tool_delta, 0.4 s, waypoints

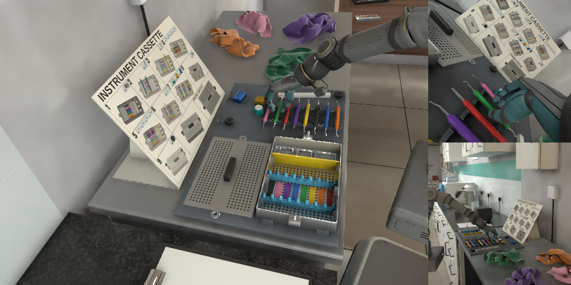R 121 604 798, -13 99 4, -95 -14 27, 14, tips 12 25 105, 18 52 105, 4 52 105. Base. Camera 642, -7 67 74, 99 11 0

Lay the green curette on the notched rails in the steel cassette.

R500498509500500500499t500501500i500500500m500500500 B500500500
